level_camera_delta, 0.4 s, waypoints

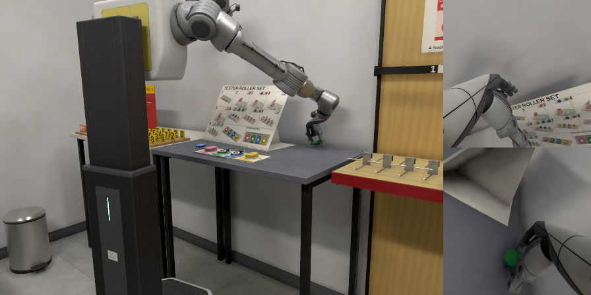R 446 321 1700, 13 99 5, -38 0 93, 22, tips 15 21 123, 18 71 124, 7 48 69, -11 45 62. L 76 -152 1845, 0 100 0, -51 0 -86, 104, tips 9 10 133, 25 -112 135, 7 -113 135, -11 -113 131. Base. Camera 1196, -1 19 98, 100 3 0

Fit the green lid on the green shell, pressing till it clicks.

R500488500500500500485t501514497i502487495m500500499r499501499 L500500500500500500500 B500500500
